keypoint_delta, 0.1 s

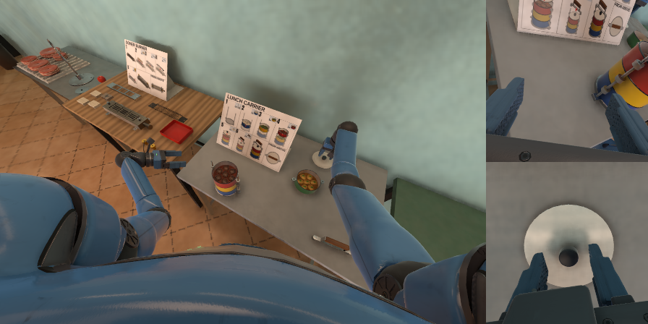R 463 739 525, 4 99 10, 92 1 -39, 50. L -309 669 455, 84 43 33, 48 -31 -82, 94. Base. Camera 1607, 0 84 54, 100 0 0

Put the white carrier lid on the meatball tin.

R500501499 L500501500 B500500500
